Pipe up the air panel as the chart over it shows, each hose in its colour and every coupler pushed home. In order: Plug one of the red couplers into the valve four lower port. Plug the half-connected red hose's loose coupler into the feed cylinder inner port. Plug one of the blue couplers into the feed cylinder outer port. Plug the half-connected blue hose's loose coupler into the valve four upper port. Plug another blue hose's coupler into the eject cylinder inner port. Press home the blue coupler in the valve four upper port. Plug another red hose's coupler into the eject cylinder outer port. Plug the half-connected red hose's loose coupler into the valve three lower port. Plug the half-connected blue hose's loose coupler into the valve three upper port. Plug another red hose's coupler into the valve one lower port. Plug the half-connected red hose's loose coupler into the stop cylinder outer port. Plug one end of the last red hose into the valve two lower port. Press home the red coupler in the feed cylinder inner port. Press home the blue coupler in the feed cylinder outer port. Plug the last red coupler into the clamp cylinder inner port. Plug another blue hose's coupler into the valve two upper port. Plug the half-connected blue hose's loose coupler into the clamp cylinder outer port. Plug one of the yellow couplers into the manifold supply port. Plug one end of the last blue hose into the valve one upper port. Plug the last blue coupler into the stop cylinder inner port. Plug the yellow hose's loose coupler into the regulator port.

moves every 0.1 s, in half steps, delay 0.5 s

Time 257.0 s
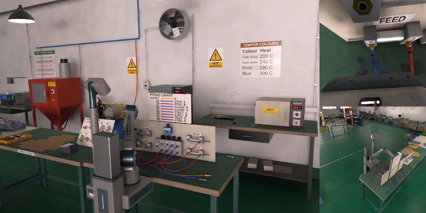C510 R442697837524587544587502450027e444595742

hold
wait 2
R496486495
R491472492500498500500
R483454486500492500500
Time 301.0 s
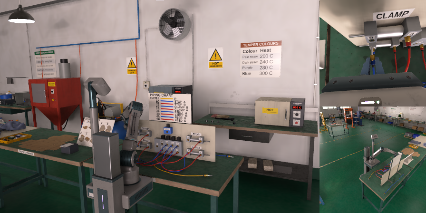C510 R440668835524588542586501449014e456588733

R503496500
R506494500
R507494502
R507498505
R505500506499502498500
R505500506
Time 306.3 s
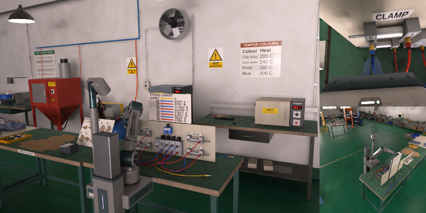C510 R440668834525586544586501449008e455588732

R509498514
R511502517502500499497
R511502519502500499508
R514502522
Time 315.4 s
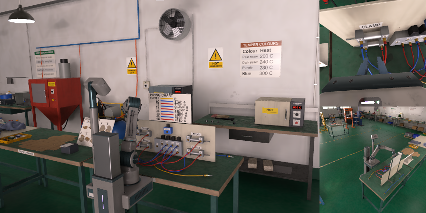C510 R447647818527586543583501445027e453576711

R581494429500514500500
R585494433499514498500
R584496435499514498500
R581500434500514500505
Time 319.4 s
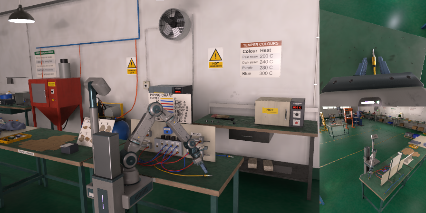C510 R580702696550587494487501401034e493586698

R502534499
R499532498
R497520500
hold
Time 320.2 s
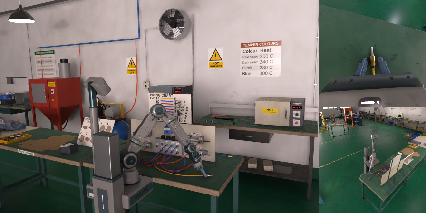C510 R580709696549587494487501401034e497589700

hold
hold
hold
R506490498
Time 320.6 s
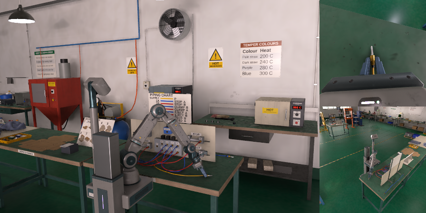C510 R580709696550587494487501401014e497589701

R510478494
R518460487
R521446482500502500500
R529430475
R533420474500504500500e480478449
R532414473500504500500
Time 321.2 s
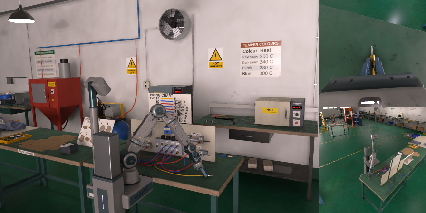C510 R580708696550587494487501401014e497589700

R526414472500506500500
R521412475500506500500
R517408477500506500500
R508404485500504500500
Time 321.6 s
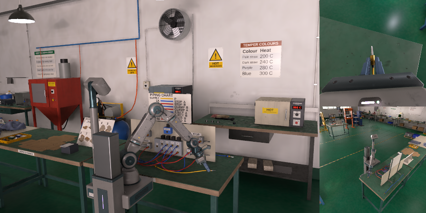C510 R585696691550587494486501401014e494585693

R498404494500504500500
R492404499500504500500
R489404499500504500500
R486406499
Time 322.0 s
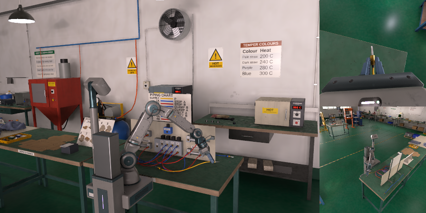C510 R591678686549587492482501402014e489581685

R483406499500502500500
R481404503500504500500
R480402504
R478404505
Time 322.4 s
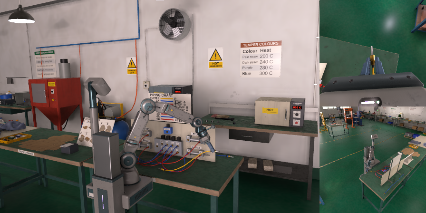C510 R590658685549587490479501402014e481577683

R475406505500502500500
R471408509
R466412513
R461416519500502500500
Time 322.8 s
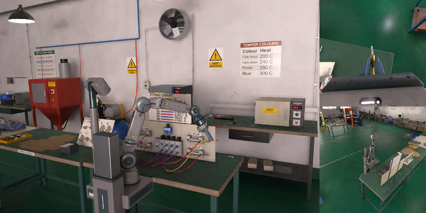C510 R587637685549587489477501403014e473574682

R455424525
R446430530
R438438532
R432444534500502503500
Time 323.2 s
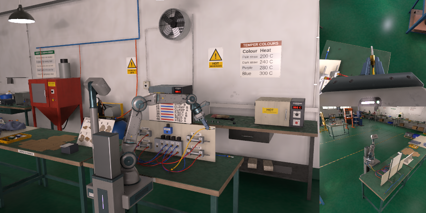C510 R581618686549586489476501403014e466572681

R427450538
R423458542
R418468543500500500500
R417478544
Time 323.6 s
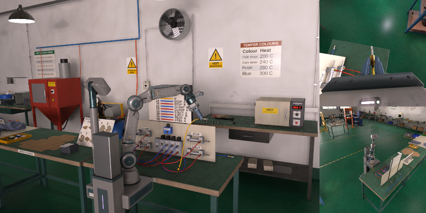C510 R571602692549586488475501403014e460571681

R418484543
R417492547
R415496551
R416498553e457504492
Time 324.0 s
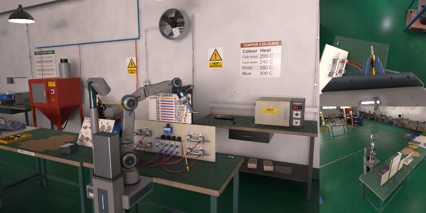C510 R555592700548587488474501403014e450569679

R418498549
R418500549
R416502550
R416504553
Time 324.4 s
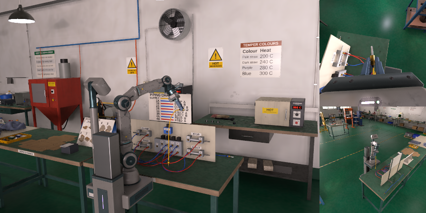C510 R538589709549586488474501403014e439569676

R417506554
R416504553
R418502551501498502500
R418504551
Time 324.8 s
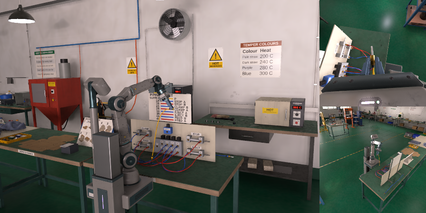C510 R520589720549586488474501403014e431570674

R420506552
R422506553500498500500
R422504556
R422506556
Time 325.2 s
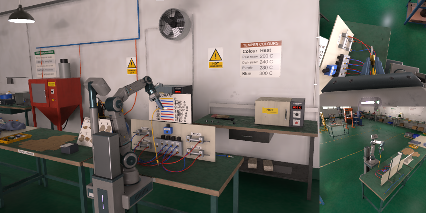C510 R503590731549586488474501403014e426571672

R420508554500498503500
R419508553
R419506553500496500500
R420508552
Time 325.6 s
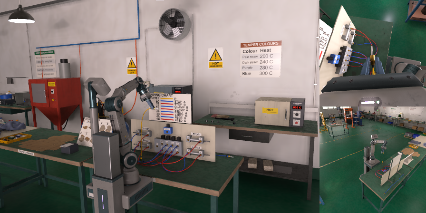C510 R486591742549586489476501403014e425571672

R424510549
R434508543500498503500
R446506535
R463502524
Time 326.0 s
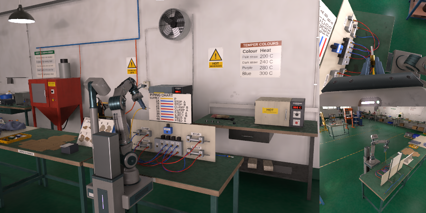C510 R469593753549587489477501403014e430570676

R473502515
hold
hold
hold
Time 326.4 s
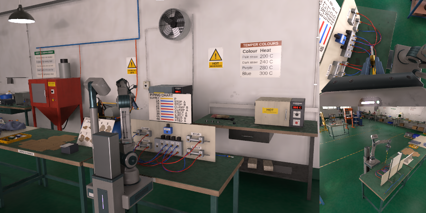C510 R454594763549587490479501402014e441570685

R500500500
hold
hold
hold
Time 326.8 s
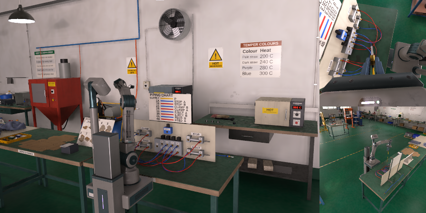C510 R449595766549587490479501402014e447571692

hold
hold
hold
hold
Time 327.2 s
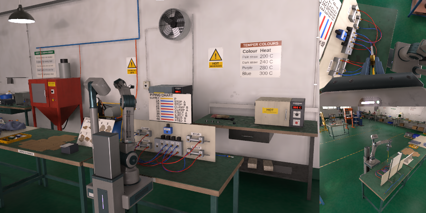C510 R449595766549587490479501402014e447571692

hold
hold
hold
hold
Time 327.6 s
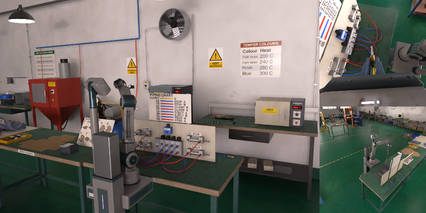C510 R449595766549587490479501402014e447571692

hold
hold
hold
hold
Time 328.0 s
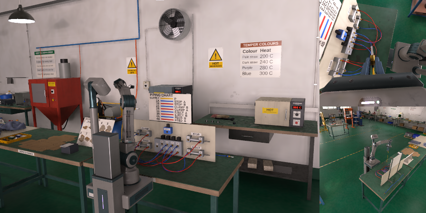C510 R449595765549587490479501402014e447571692

hold
hold
hold
hold
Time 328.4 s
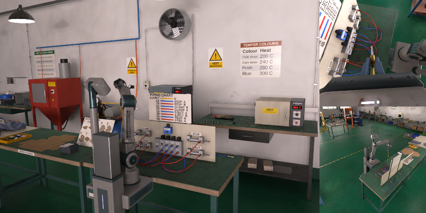C510 R449595765549587490479501402014e447571692

hold
hold
hold
hold
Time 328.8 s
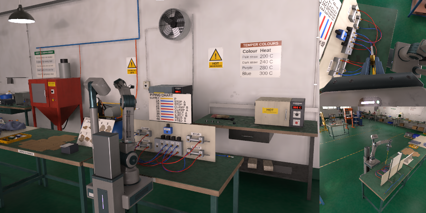C510 R449595765549587490479501402014e447571692

hold
hold
hold
hold
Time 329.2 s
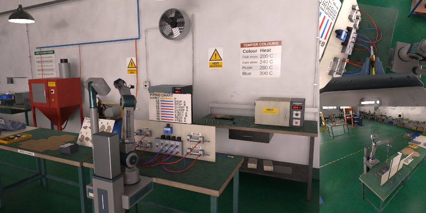C510 R449595765549587490479501402014e447571692

hold
hold
hold
hold
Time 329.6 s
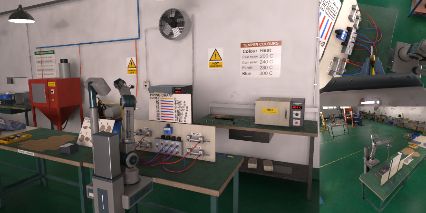C510 R449595765549587490479501402014e447571692

hold
hold
hold
hold
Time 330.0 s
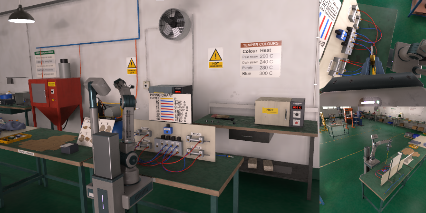C510 R449595765549587490479501402014e447571692

hold
hold
hold
hold
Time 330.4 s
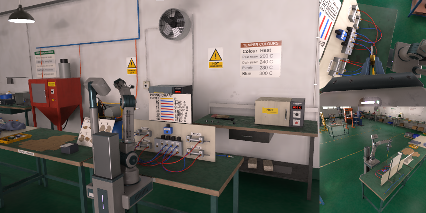C510 R449595765549587490479501402014e447571692

hold
hold
hold
hold
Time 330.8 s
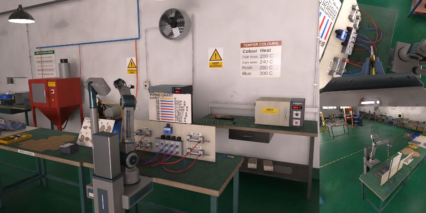C510 R449595765549587490479501402014e447571692

hold
hold
hold
hold
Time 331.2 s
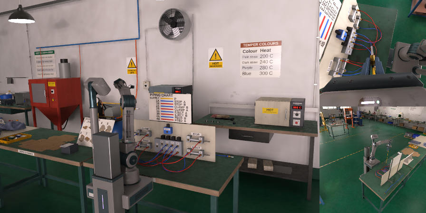C510 R449595765549587490479501402014e447571692

hold
hold
hold
hold
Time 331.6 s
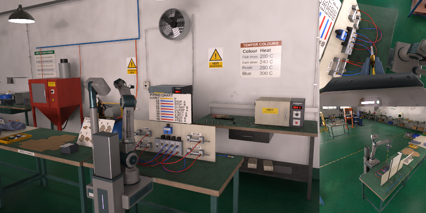C510 R449595765549587490479501402014e447571692

hold
hold
hold
hold
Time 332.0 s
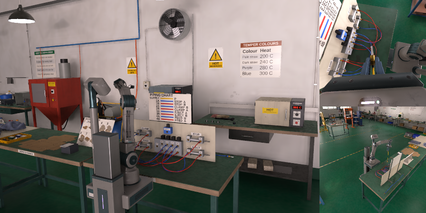C510 R449595765549587490479501402014e447571692

hold
hold
hold
hold
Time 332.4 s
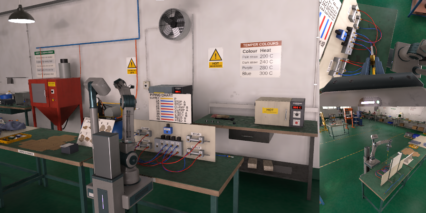C510 R449595765549587490479501402014e447571692

hold
hold
hold
hold
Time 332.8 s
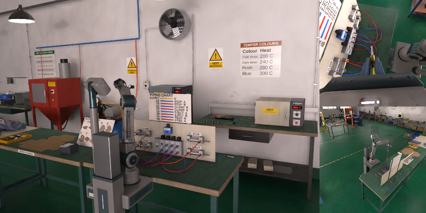C510 R449595765549587490479501402014e447571692

hold
hold
hold
hold
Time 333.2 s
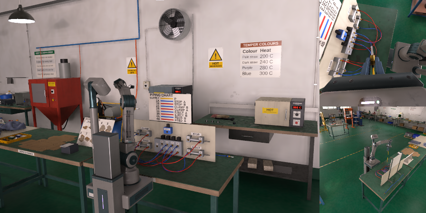C510 R449595765549587490479501402014e447571692

hold
hold
hold
hold
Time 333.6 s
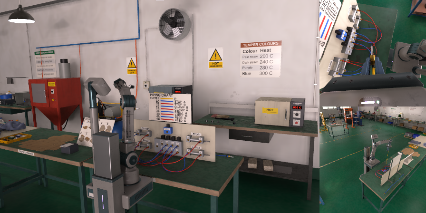C510 R449595765549587490479501402014e447571692

hold
hold
hold
hold
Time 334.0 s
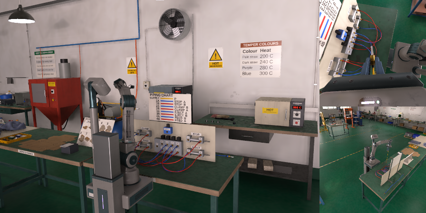C510 R449595765549587490479501402014e447571692

hold
hold
hold
hold
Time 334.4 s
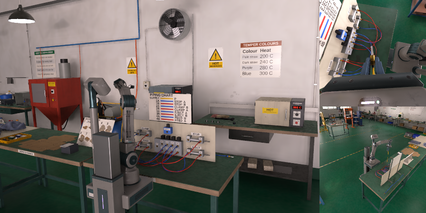C510 R449595765549587490479501402014e447571692

hold
hold
hold
hold
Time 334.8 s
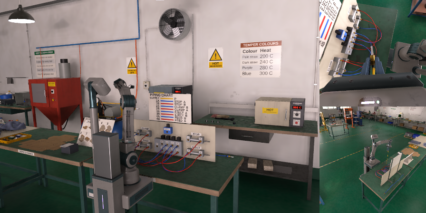C510 R449595765549587490479501402014e447571692

hold
hold
hold
hold
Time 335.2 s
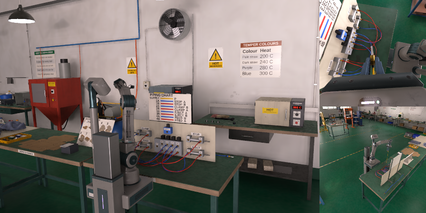C510 R449595765549587490479501402014e447571692

hold
hold
hold
hold
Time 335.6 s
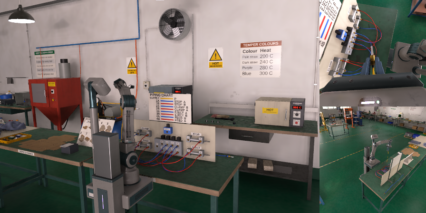C510 R449595765549587490479501402014e447571692

hold
hold
hold
hold
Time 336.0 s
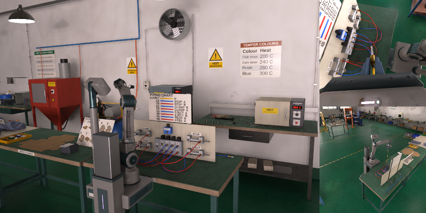C510 R449595765549587490479501402014e447571692

hold
hold
hold
hold
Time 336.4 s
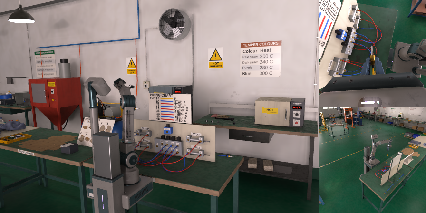C510 R449595765549587490479501402014e447571692

hold
hold
hold
hold
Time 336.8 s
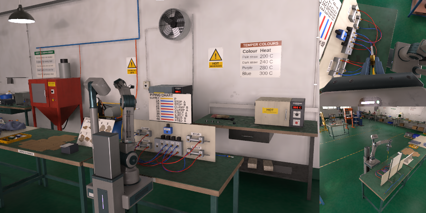C510 R449595765549587490479501402014e447571692

hold
hold
hold
hold
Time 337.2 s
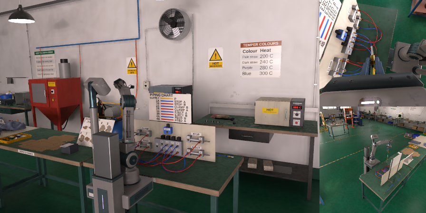C510 R449595765549587490479501402014e447571692

hold
hold
hold
hold
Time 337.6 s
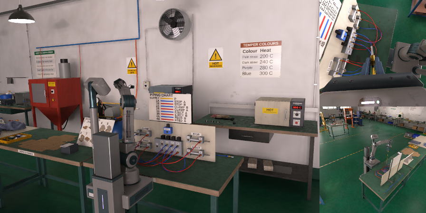C510 R449595765549587490479501402014e447571692

hold
hold
hold
hold
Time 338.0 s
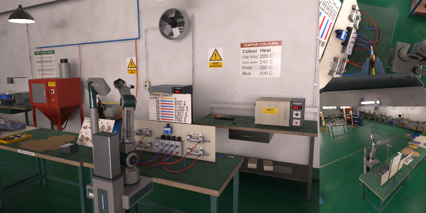C510 R449595765549587490479501402014e447571692

hold
hold
hold
hold
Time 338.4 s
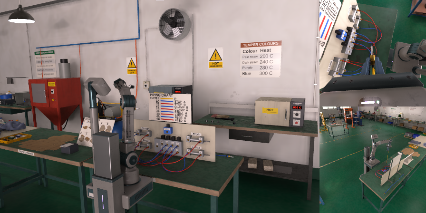C510 R449595765549587490479501402014e447571692

hold
hold
hold
hold
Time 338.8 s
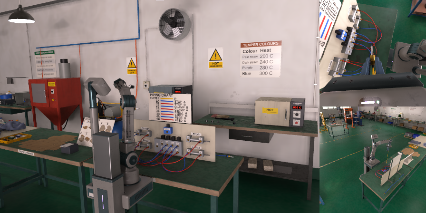C510 R449595765549587490479501402014e447571692

hold
hold
hold
hold
